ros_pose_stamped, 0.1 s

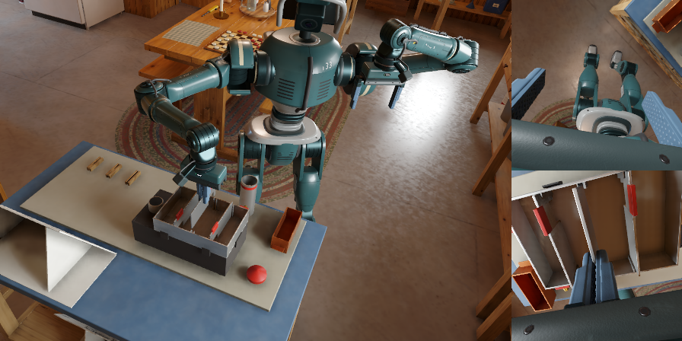R 484 -346 226, -3 2 -100, -50 -87 0, 2. L 317 149 418, 0 0 -100, 0 -100 0, 110. Base. Camera 1257 -388 1000, -74 17 -65, 14 99 9
right_pose: {position: {x: 0.4840, y: -0.3461, z: 0.2256}, orientation: {x: -0.966, y: 0.258, z: 0.019, w: 0.006}}
right_gripper: {position: 0.0021}
left_pose: {position: {x: 0.3169, y: 0.1486, z: 0.4184}, orientation: {x: -1.000, y: 0.000, z: 0.000, w: 0.000}}
left_gripper: {position: 0.1100}
base: {forward: 0.0000, left: 0.0000, turn_left: 0.000}

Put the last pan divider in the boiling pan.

right_pose: {position: {x: 0.4843, y: -0.3453, z: 0.2230}, orientation: {x: -0.966, y: 0.260, z: 0.018, w: 0.007}}
right_gripper: {position: 0.0001}
left_pose: {position: {x: 0.3168, y: 0.1488, z: 0.4185}, orientation: {x: -1.000, y: 0.000, z: 0.000, w: 0.000}}
base: {forward: -0.0001, left: 0.0001, turn_left: 0.000}
